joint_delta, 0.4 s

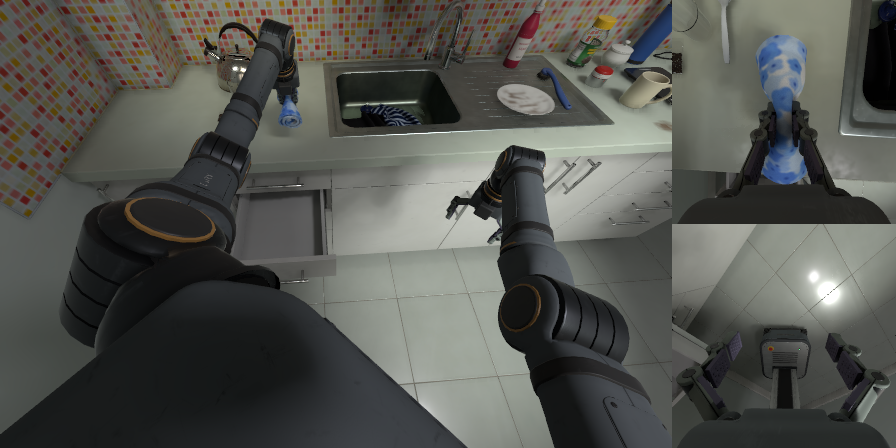R joints 60 -23 25 -11 -87 21, 622 23 837, 0 0 -100, 0 -100 0, 106. L joints 43 47 59 23 -84 25, 582 652 964, 29 34 -90, 76 -65 0, 16. Torso joints 701. Camera 109 49 1422, 41 36 -84, 66 -76 0

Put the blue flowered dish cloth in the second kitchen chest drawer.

R500500501500500500500 L494504509506496504493
